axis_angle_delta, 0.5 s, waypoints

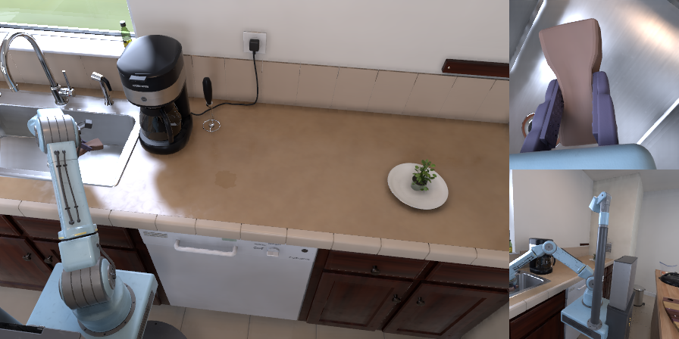R 628 276 876, 33 -37 -87, -71 -70 2, 28. Base. Camera -308 -469 1945, 65 7 -76, 12 -99 1

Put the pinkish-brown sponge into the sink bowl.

position: 0.8 -0.1 -9.4; rotation: 0.50 0.67 0.55 0.8; gripper: 2.6
base: 0.0 -0.1 0.0
